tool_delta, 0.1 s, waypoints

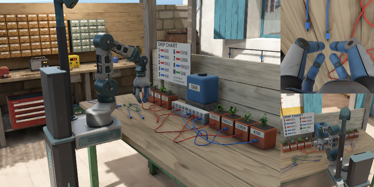R -5 497 1805, 0 100 0, 87 0 -49, 23, tips 0 -21 158, 21 0 157, 0 21 158, -21 0 157. Base. Camera 1466, -1 24 97, 100 3 0

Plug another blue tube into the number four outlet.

R503498506500500500501t500500500i500500500m500500500r499500500 B500500500
